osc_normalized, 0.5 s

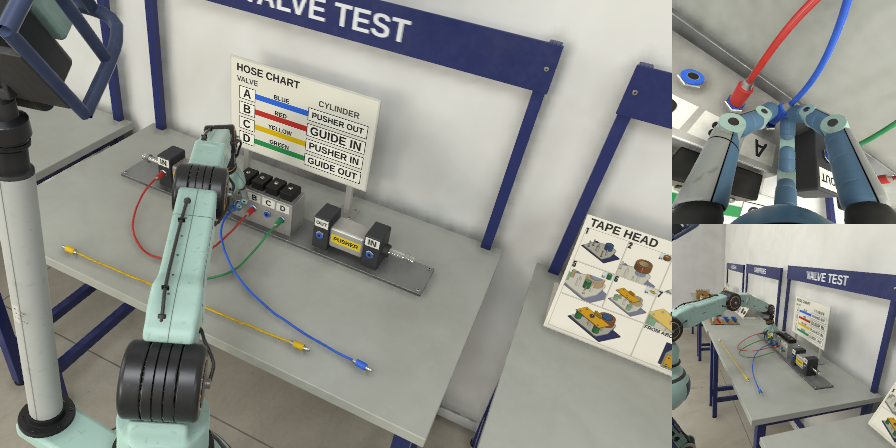R 655 356 74, 27 5 -96, -18 98 0, 8, tips 0 -16 150, 10 7 147, -4 7 145. Base. Camera -432 -418 1032, 74 31 -60, 46 -88 11

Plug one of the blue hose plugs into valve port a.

[0.000, 0.000, 0.000, 0.000, 0.000, 0.000, 1.00, 0.000, -0.069, 0.018, 0.000, 0.000, 0.000, -0.050, -0.004, 0.037, 0.000, 0.000, 0.000]
